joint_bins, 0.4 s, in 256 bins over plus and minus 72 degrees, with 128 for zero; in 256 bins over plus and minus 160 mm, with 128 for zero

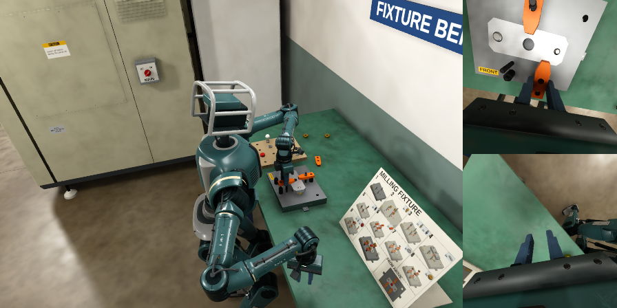R joints 122 107 -118 129 85 -99 -47, 271 -429 66, -1 0 -100, -95 32 1, 27. L joints 92 26 -84 132 95 -94 117, 272 53 105, 0 0 -100, 18 -98 0, 26. Torso joints 365. Base. Camera 125 -1096 1085, -6 82 -57, 99 -1 -11

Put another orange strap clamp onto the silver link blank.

128 128 128 128 128 128 128 62 124 129 123 129 121 130 128 0 128 128 128 128
